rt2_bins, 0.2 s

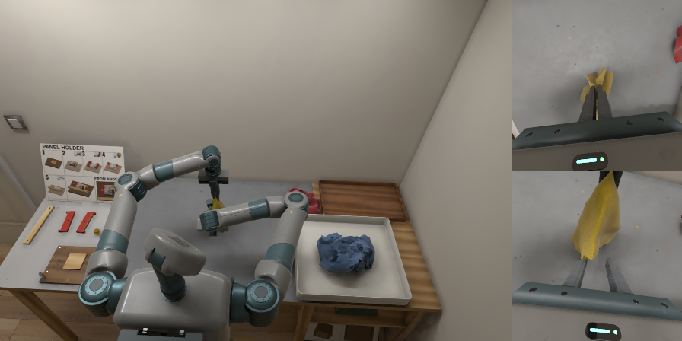R 527 -27 87, 47 3 -88, 6 -100 0, 44. L 638 -17 179, 0 0 -100, 6 -100 0, 4. Base. Camera -354 -232 1349, 71 2 -70, 5 -100 2

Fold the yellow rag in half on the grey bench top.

0 127 130 128 128 128 128 103 128 128 128 128 128 128 255 128 128 128
